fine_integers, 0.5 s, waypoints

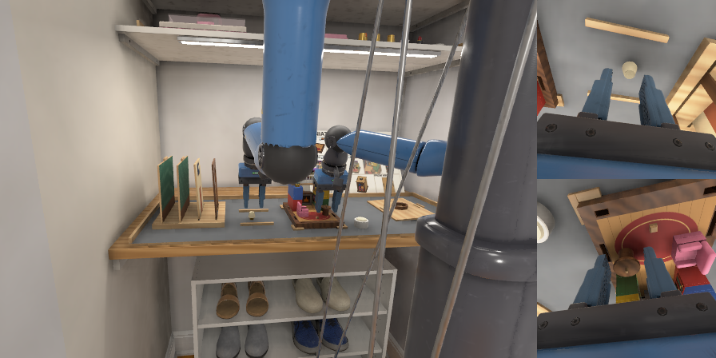R 417 11 53, 26 -1 -96, 2 100 0, 43. L 443 236 65, 18 1 -98, 1 100 1, 36. Base. Camera -384 322 328, 96 -15 -22, -15 -99 2
41665,1105,5283,281,28757,-87,4273,44251,23597,6474,98,29624,131,3554,0,0,0

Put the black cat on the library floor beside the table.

41180,984,6700,282,28839,-41,4549,44243,23547,6526,196,29639,44,3554,-60,-3,-1
